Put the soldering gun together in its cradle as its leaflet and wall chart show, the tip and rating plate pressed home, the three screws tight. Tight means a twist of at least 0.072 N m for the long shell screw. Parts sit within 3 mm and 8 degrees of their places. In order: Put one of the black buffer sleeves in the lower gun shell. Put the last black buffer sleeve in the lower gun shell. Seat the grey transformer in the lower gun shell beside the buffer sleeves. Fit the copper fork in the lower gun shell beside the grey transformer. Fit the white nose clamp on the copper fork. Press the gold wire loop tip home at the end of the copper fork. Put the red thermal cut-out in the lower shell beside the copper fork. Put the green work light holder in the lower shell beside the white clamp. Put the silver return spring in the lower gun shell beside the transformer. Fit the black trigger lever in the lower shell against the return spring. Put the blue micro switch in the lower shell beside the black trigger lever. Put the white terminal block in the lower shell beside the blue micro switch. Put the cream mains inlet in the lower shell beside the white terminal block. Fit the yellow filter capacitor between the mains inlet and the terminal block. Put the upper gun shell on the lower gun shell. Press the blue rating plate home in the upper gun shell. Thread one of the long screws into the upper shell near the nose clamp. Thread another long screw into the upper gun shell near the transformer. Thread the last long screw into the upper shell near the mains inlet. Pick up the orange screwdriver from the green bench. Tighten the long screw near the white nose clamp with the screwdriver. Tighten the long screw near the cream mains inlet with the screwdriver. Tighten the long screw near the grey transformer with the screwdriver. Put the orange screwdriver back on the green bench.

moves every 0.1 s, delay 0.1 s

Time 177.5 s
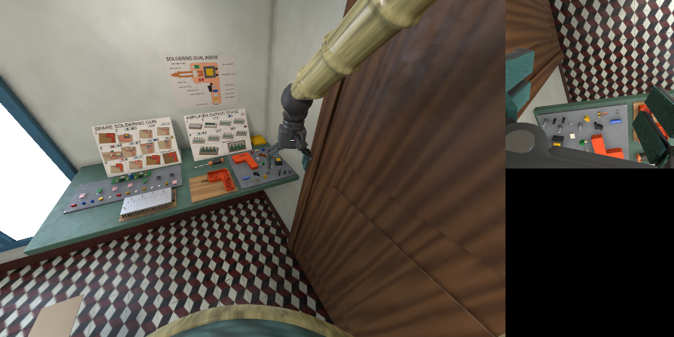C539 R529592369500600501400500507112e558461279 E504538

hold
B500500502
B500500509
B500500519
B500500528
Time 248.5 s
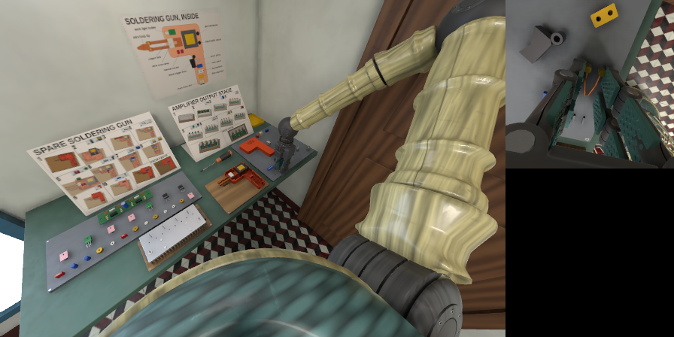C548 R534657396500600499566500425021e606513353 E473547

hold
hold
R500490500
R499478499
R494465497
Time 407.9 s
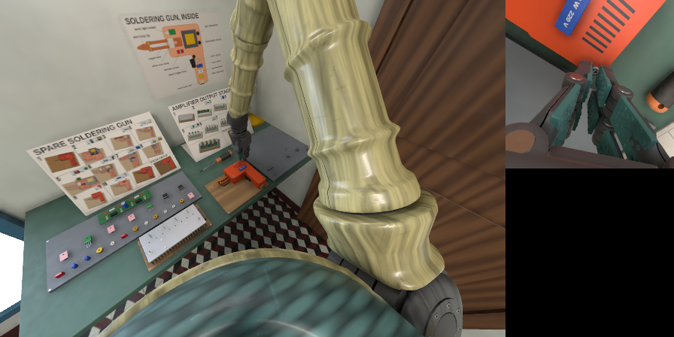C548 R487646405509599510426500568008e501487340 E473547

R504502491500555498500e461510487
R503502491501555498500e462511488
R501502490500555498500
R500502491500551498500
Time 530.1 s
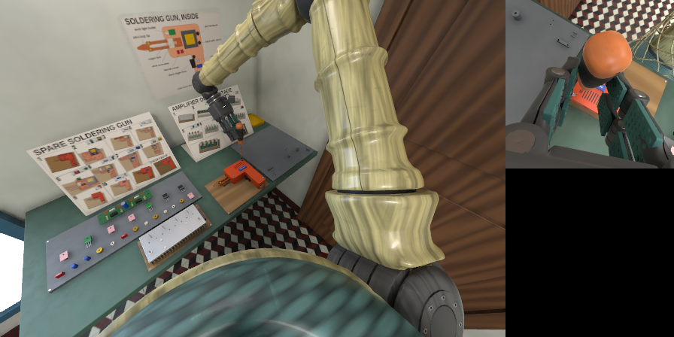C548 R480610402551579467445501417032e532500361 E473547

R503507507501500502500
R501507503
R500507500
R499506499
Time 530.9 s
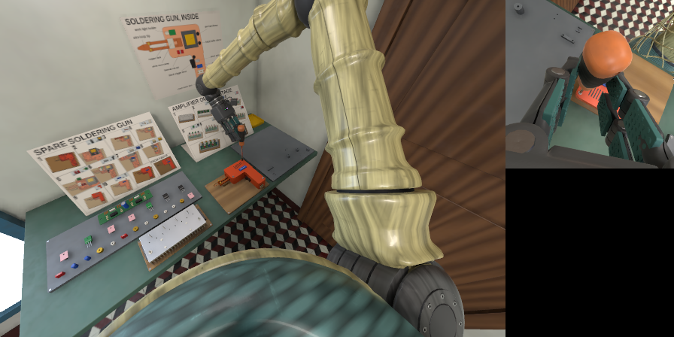C548 R481614405550581468445501417032e532502363 E473547

R502504502500517500500
R503504502500524501500e513508506
R504504502501528501500e518507506
R504504502501530500500e520505505
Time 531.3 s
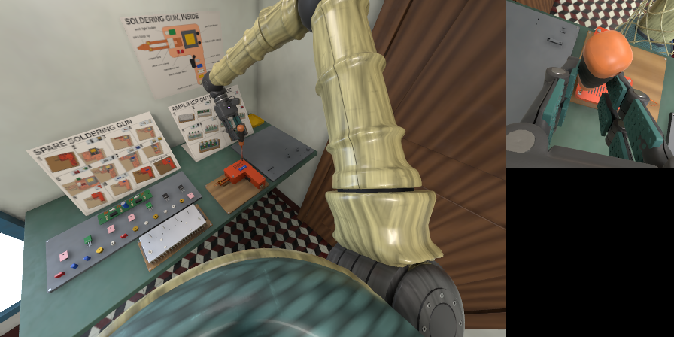C548 R481613406536580453420501439032e537504365 E473547

R504504502501531500500
R505504501501531500500
R505504501501530499500
R506504500501530499500
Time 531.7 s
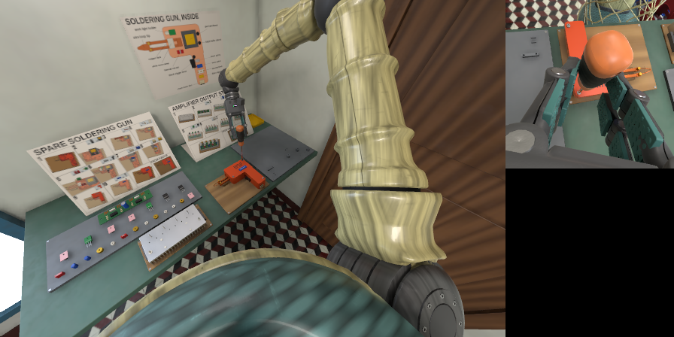C548 R483614407511580441402500481032e546505365 E473547

R505504500501531499500e528495495
R505503500501531499500e530494494
R506503499500531499500
R505503498500531499500
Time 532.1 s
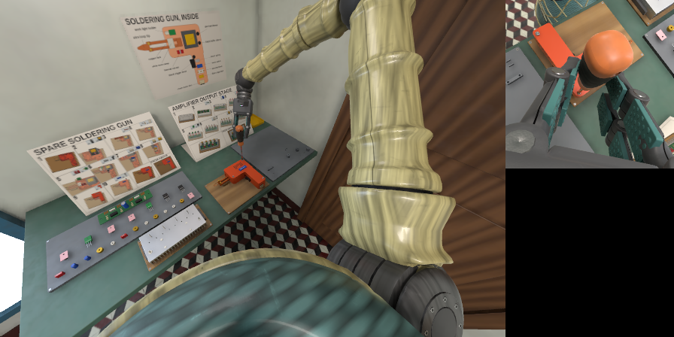C548 R485614407484580443404500527032e559502363 E473547

R505503498500531498500
R505503497500531498500
R505503497499531499500
R504503497499527499500
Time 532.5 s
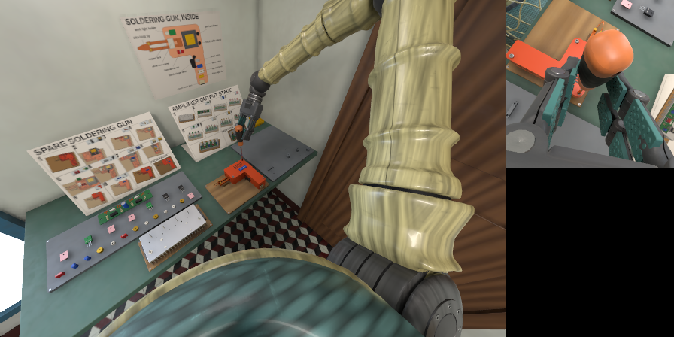C548 R487614406460580456426500567032e570496356 E473547

R503503497499521498500e514491488
R502503498499513498500
hold
hold
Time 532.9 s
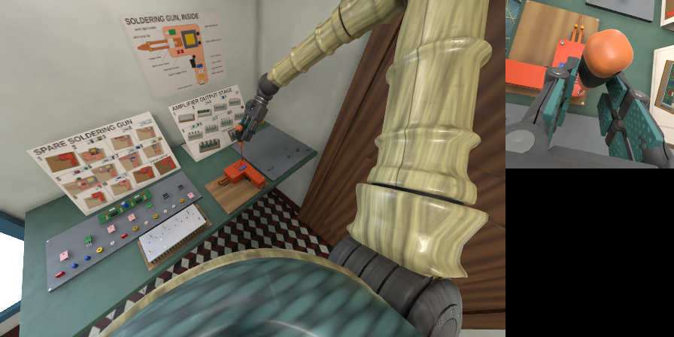C548 R488614405453580464440500580032e575493353 E473547

hold
hold
R500503498500508499500
R501503497500516499500
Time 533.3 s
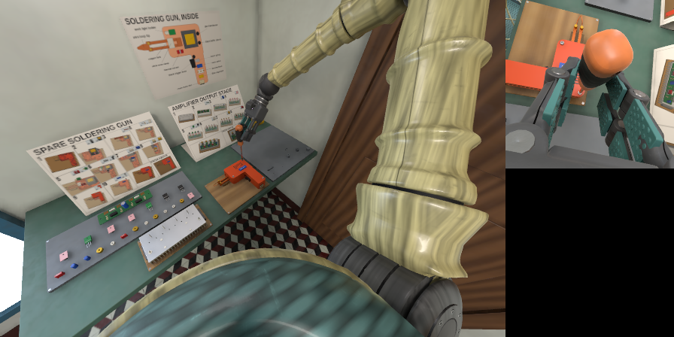C548 R488614405451580466443501582032e575493352 E473547

R502503497500519499500
R502503497499517499500
R501503498498511499500
R500502499499505499500
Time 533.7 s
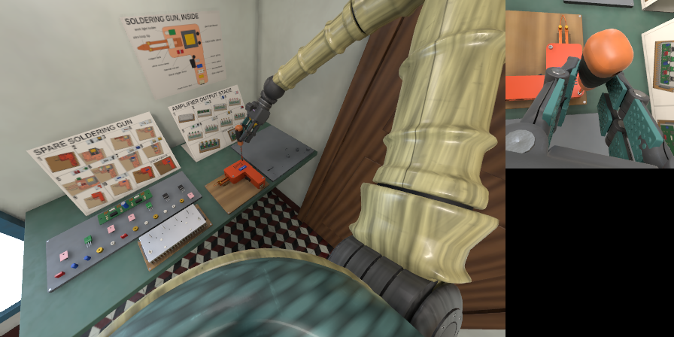C548 R488614404445580476461501592032e578489348 E473547

hold
hold
R500503498500514499500
R501503497500523499500
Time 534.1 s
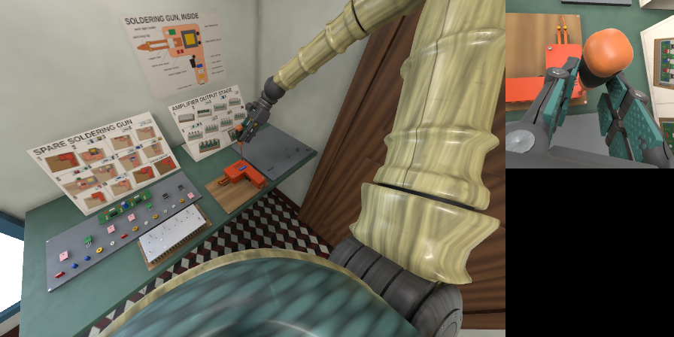C548 R488614404444580480468501595032e578488346 E473547

R502503496500517499500
R500503498499508499500
hold
R500503500
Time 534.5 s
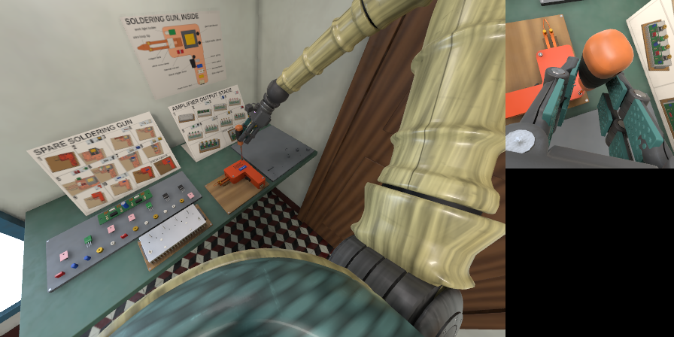C548 R488614403442580488482501598032e579485343 E473547

hold
hold
R500503498500508499500
R500503497500515499500
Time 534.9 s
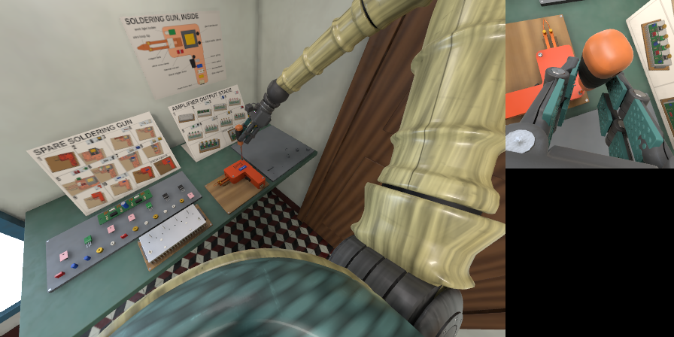C548 R488614403441580491486501599033e580485343 E473547

R500503497500518499500
R500503497499517499500
R500503498499511499500
hold
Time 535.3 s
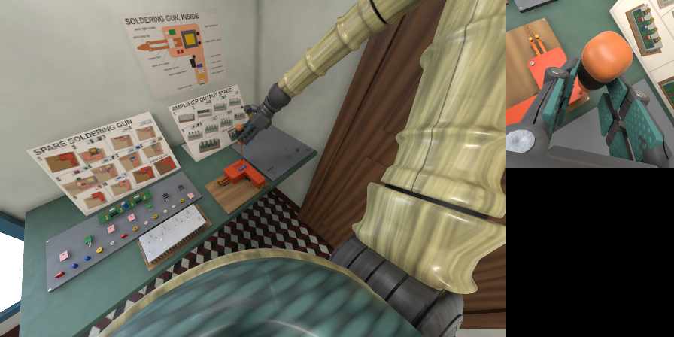C548 R488614402441580503506501600032e579481339 E473547

hold
R500492500
R500481500499499498500
R500475502501487495500
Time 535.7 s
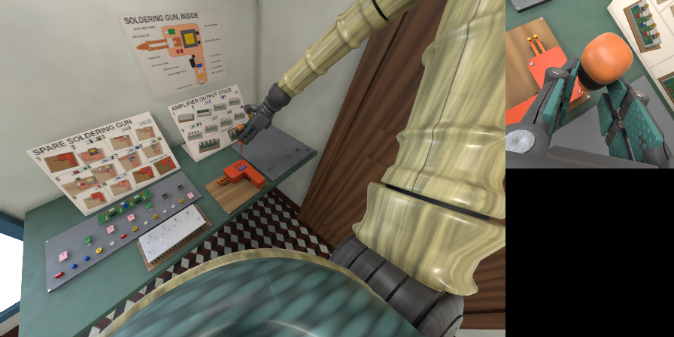C548 R488611402442581502506502600032e576478336 E473547

R503481502503475490500e472490498
R502494506503469488500
R501502509504467487500
R500503507507466488500
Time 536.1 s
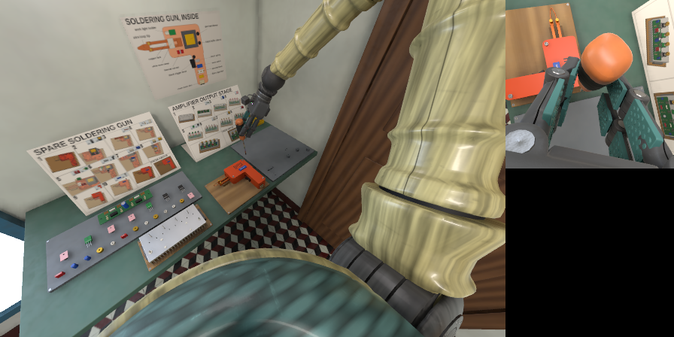C548 R489607405459590485464499593032e563476337 E473547

R499501505509465489500
R498501504510465490500
R497503505510466491500
R496504504511466493500e486501502
